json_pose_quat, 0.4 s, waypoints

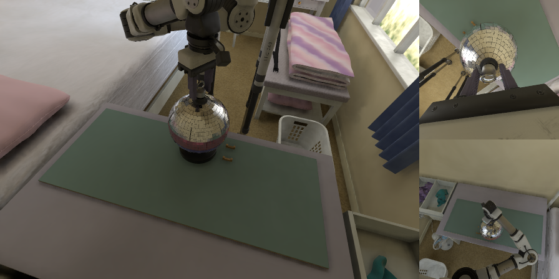R 630 -23 275, 0 0 -100, 87 -49 0, 45. Base. Camera 1069 97 604, -64 -12 -76, -26 96 7
{"arm": {"position": [0.630, -0.023, 0.275], "rotation": [0.002, 0.863, 0.505, 0.000], "gripper": 0.045}, "base": [0.000, 0.000, 0.000]}

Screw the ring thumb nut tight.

{"arm": {"rotation": [0.004, 0.705, 0.709, 0.000]}}
